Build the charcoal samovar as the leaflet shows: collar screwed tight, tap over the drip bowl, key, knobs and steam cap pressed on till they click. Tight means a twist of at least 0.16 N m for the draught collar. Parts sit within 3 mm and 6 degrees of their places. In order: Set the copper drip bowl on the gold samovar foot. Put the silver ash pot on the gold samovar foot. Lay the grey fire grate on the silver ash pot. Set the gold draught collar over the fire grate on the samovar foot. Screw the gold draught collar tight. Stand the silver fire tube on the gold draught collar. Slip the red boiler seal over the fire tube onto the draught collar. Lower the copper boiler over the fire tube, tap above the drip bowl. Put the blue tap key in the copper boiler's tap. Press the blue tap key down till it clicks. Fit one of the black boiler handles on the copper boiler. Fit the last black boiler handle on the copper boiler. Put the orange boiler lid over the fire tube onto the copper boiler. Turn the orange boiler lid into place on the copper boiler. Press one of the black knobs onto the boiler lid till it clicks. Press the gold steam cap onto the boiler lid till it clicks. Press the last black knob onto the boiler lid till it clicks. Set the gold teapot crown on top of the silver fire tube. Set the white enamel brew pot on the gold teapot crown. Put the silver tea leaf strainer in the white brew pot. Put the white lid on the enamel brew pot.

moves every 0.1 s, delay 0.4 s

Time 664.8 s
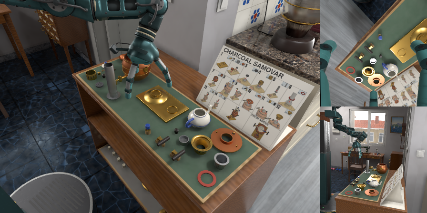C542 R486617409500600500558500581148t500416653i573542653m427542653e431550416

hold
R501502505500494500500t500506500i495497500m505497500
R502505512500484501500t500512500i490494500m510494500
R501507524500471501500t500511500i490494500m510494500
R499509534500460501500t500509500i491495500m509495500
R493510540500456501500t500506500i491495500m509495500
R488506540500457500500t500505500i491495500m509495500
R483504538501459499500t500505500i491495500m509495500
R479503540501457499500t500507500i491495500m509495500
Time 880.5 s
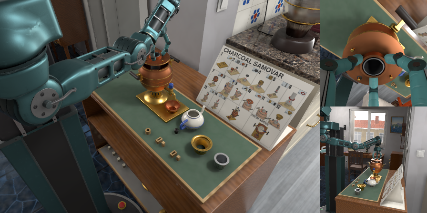C542 R494629476500600499575499434048t500468652i528516652m471517652e475592411

Ri480490492
Ri480490492
Ri480490492
R500498499i480490492
R500497499i480490492
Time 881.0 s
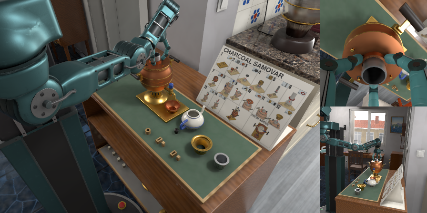C542 R494634476500600499575499434048t500468652i528516652m471517652e475594410

R500497500500497500500i480490492
R499497500500494500500i480490492
R499498500500491500500i480490492
R500498500500489500500i480490491
R500499499500489500500i480490492
R500499499500489500500i480490492
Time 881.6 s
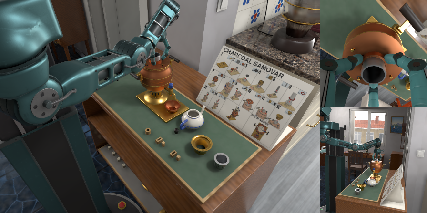C542 R494633476500600499577499437048t500468652i528516652m471517652e475594410

R500500500500491500500i480490492
R500500500500493500500i480490492
Ri480490492
R499500500i480490492
R500501500i480490492
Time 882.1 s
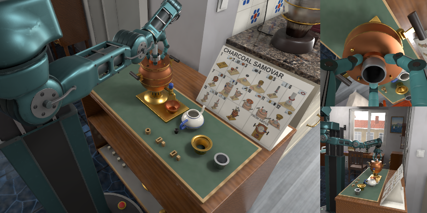C542 R494633476500600499588499453048t500468652i528516652m471517652e476586412

Ri480490492
Ri480490492
Ri480490492
R500500499t500512496i484492494m516491494
Rt500504499i495497499m505497499
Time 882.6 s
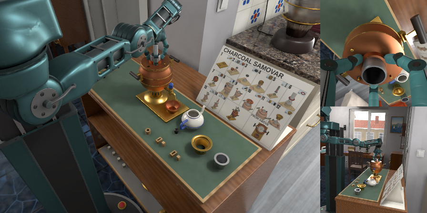C542 R494634476500600499590499457048t500468652i528516652m471517652e476581412

Rt500499500i501500500m499500500
Rt500499500
Rt500498500i501501500m499501500
Rt500498500i502501500m498501500
Rt500496500i504502500m496502500
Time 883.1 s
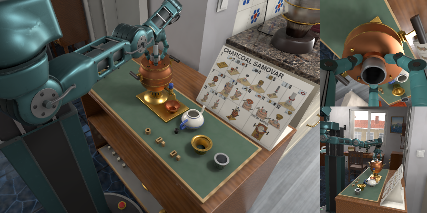C542 R494634476500600499590499457050t500467652i529517652m470517652e476581412

Rt500496500i505503500
hold
Ri502501500
Rt500499500
R500498500
R500495500501500500500
R500492500501503500500
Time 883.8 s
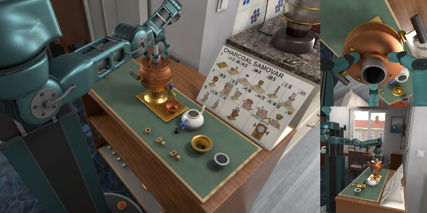C542 R494634476500600499590499457062t500461652i534520652m466520652e476581412

R500491499500507500500
R499492500500516500500
R499496500500525500500
R499499500500532501500
R500499499500537500500
R500500499500539500500
